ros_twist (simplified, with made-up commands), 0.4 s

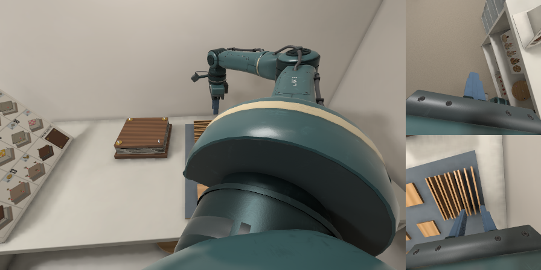R 305 -694 108, 0 0 -100, 50 -86 0, 32. L 428 251 203, 37 -1 -93, -1 -100 1, 0. Base. Head -64 40. Camera 66 -77 516, 33 -69 -64, -90 -43 0

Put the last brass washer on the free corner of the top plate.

right_twist: {linear: {x: -0.179, y: -0.104, z: -0.004}, angular: {x: 0.00, y: 0.00, z: 0.00}}
right_gripper: {position: 0.032}
left_twist: {linear: {x: 0.000, y: 0.000, z: 0.000}, angular: {x: 0.00, y: 0.00, z: 0.00}}
left_gripper: {position: 0.000}
cmd_vel: {linear: {x: 0.000, y: 0.000}, angular: {z: 0.000}}
head: {pan: 0.00, tilt: 0.00}
